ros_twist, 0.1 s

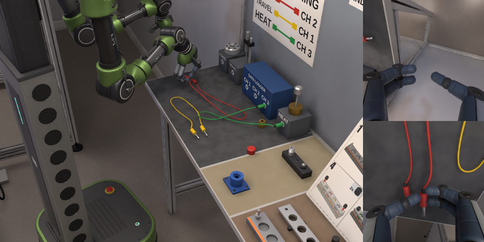R 489 -86 35, 0 0 -100, -100 -6 0, 7, tips 0 -13 129, 12 11 131, -12 12 131. L 581 143 72, 22 -29 -93, 18 95 -25, 26, tips 0 22 130, 12 -21 130, -12 -21 131. Base. Camera -423 -1338 989, 46 65 -60, 81 -59 -2

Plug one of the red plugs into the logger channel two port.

right_twist: {linear: {x: 0.000, y: -0.045, z: 0.101}, angular: {x: 0.10, y: 0.03, z: -0.83}}
right_gripper: {position: 0.000}
right_thumb: {thumb_x: 0.000, thumb_y: 0.031, thumb_z: -0.020}
right_index: {index_x: 0.000, index_y: -0.025, index_z: -0.015}
right_middle: {middle_x: 0.000, middle_y: -0.025, middle_z: -0.015}
left_twist: {linear: {x: 0.000, y: 0.000, z: 0.000}, angular: {x: 0.00, y: 0.00, z: 0.00}}
left_gripper: {position: 0.026}
left_thumb: {thumb_x: 0.000, thumb_y: 0.000, thumb_z: 0.000}
left_index: {index_x: 0.000, index_y: 0.000, index_z: 0.000}
left_middle: {middle_x: 0.000, middle_y: 0.000, middle_z: 0.000}
cmd_vel: {linear: {x: 0.000, y: 0.000}, angular: {z: 0.00}}
